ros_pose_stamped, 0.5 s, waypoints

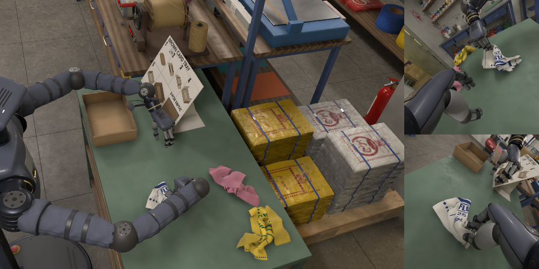R 621 -177 931, -5 0 -100, 1 100 0, 0, tips 18 34 125, 23 50 126, 7 47 125, -10 43 56, -22 42 51. L 638 94 972, 1 -23 -97, -41 89 -21, 50, tips 15 -14 124, 24 -80 126, 6 -80 125, -10 -40 66, -21 -39 60. Base. Camera 226 -1037 2270, 33 62 -72, 93 -36 11
right_pose: {position: {x: 0.6214, y: -0.1773, z: 0.9308}, orientation: {x: -0.003, y: -1.000, z: -0.001, w: 0.024}}
right_gripper: {position: 0.0000}
right_thumb: {thumb_x: 0.0182, thumb_y: 0.0338, thumb_z: 0.1252}
right_index: {index_x: 0.0229, index_y: 0.0501, index_z: 0.1256}
right_middle: {middle_x: 0.0066, middle_y: 0.0474, middle_z: 0.1255}
right_ring: {ring_x: -0.0101, ring_y: 0.0426, ring_z: 0.0556}
right_little: {little_x: -0.0219, little_y: 0.0419, little_z: 0.0507}
left_pose: {position: {x: 0.6381, y: 0.0938, z: 0.9720}, orientation: {x: 0.211, y: -0.971, z: 0.113, w: 0.022}}
left_gripper: {position: 0.0502}
left_thumb: {thumb_x: 0.0149, thumb_y: -0.0144, thumb_z: 0.1241}
left_index: {index_x: 0.0241, index_y: -0.0796, index_z: 0.1256}
left_middle: {middle_x: 0.0063, middle_y: -0.0795, middle_z: 0.1254}
left_ring: {ring_x: -0.0097, ring_y: -0.0402, ring_z: 0.0663}
left_little: {little_x: -0.0212, little_y: -0.0389, little_z: 0.0597}
base: {forward: 0.0000, left: 0.0000, turn_left: 0.000}

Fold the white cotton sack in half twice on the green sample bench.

right_pose: {position: {x: 0.6210, y: -0.1727, z: 0.9287}, orientation: {x: -0.006, y: -0.995, z: 0.102, w: 0.024}}
right_thumb: {thumb_x: 0.0174, thumb_y: 0.0608, thumb_z: 0.1141}
right_index: {index_x: 0.0205, index_y: 0.0375, index_z: 0.1199}
right_middle: {middle_x: 0.0046, middle_y: 0.0359, middle_z: 0.1187}
right_ring: {ring_x: -0.0102, ring_y: 0.0429, ring_z: 0.0553}
right_little: {little_x: -0.0213, little_y: 0.0410, little_z: 0.0514}
left_pose: {position: {x: 0.6380, y: 0.0939, z: 0.9722}, orientation: {x: 0.212, y: -0.971, z: 0.113, w: 0.022}}
left_gripper: {position: 0.0505}
left_thumb: {thumb_x: 0.0148, thumb_y: -0.0145, thumb_z: 0.1241}
left_index: {index_x: 0.0240, index_y: -0.0792, index_z: 0.1254}
left_middle: {middle_x: 0.0060, middle_y: -0.0795, middle_z: 0.1249}
left_ring: {ring_x: -0.0097, ring_y: -0.0402, ring_z: 0.0664}
left_little: {little_x: -0.0209, little_y: -0.0388, little_z: 0.0591}
